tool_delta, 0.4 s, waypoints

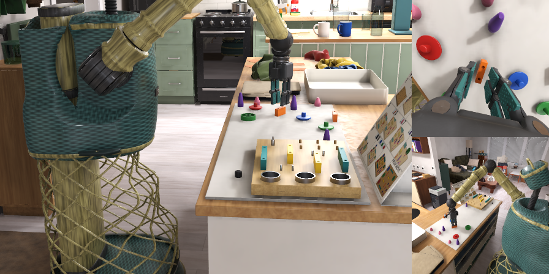R 281 491 2051, 0 100 0, 76 0 -65, 30. Base. Camera 562, -1 30 95, 100 2 0

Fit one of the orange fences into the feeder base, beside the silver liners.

R499502531 B500500500
